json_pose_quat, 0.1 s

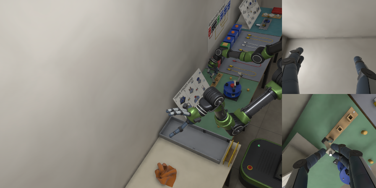R 699 -252 951, -3 0 -100, -69 -72 2, 13, tips 0 -16 146, 12 14 147, -12 14 147. L 451 813 1666, 55 83 12, -4 17 -98, 126, tips 0 75 145, 12 -74 147, -12 -74 146. Base. Camera 43 1325 2592, 50 -47 -72, -81 -56 -20
{"right": {"position": [0.699, -0.252, 0.951], "rotation": [0.006, 0.927, -0.374, -0.014], "gripper": 0.013, "thumb": [0.000, -0.016, 0.146], "index": [0.012, 0.014, 0.147], "middle": [-0.012, 0.014, 0.147]}, "left": {"position": [0.451, 0.813, 1.666], "rotation": [0.731, -0.620, 0.231, -0.168], "gripper": 0.126, "thumb": [0.000, 0.075, 0.145], "index": [0.012, -0.074, 0.147], "middle": [-0.012, -0.074, 0.146]}, "base": [0.000, 0.000, 0.000]}

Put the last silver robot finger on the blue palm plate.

{"right": {"position": [0.700, -0.252, 0.951], "gripper": 0.000, "thumb": [0.000, -0.008, 0.142], "index": [0.012, 0.007, 0.144], "middle": [-0.012, 0.007, 0.145]}, "left": {"middle": [-0.012, -0.075, 0.146]}}
